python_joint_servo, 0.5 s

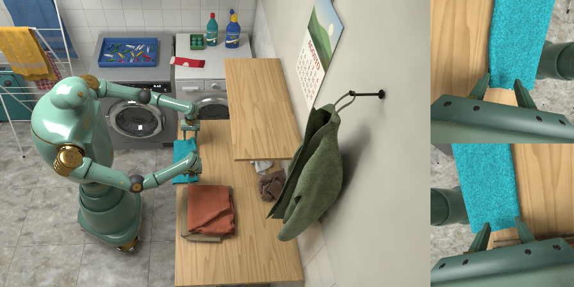R joints 62 9 -39 54 91 -118 -26, 585 -115 913, -6 25 -97, 100 5 -5, 52. L joints 65 15 -50 55 99 -111 -28, 586 136 912, -5 -25 -97, -100 4 4, 52. Torso joints 366. Base. Camera 615 -1070 2450, 6 60 -80, 100 -6 3
right.servo_j([1.083, 0.155, -0.683, 0.938, 1.591, -2.053, -0.459])
right.gripper.move(0.052)
left.servo_j([1.137, 0.264, -0.872, 0.965, 1.727, -1.941, -0.485])
left.gripper.move(0.052)
torso.move(0.366)
base.move(0.000, 0.000, 0.000)

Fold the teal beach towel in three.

right.servo_j([0.902, 0.328, -0.684, 1.523, 1.464, -1.990, -0.294])
right.gripper.move(0.056)
left.servo_j([0.996, 0.474, -0.858, 1.537, 1.557, -1.828, -0.311])
left.gripper.move(0.055)
